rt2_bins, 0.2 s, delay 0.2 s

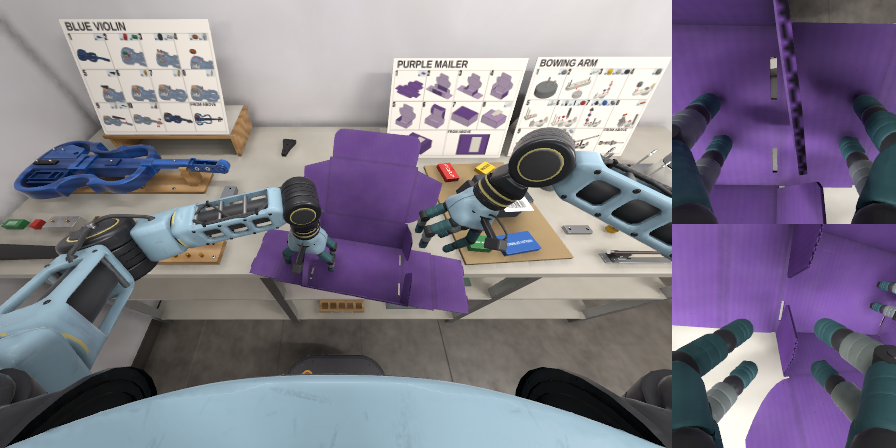R 374 -210 132, -1 33 -94, -1 94 33, 43, tips 19 -30 131, 19 30 131, -19 30 131, -19 -30 131. L 384 62 17, 0 0 -100, 18 98 0, 96, tips 18 58 132, 19 -54 132, -19 -51 133, -19 54 132. Base. Head 0 55. Camera 125 -1 541, 57 0 -82, 0 -100 0

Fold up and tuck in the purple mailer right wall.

0 129 128 128 127 128 128 154 128 128 128 128 128 128 128 128 128 128 128 128 129 129 128 127 128 130 1 128 128 128 128 128 128 128 126 128 128 129 128 128 128 128 128 128
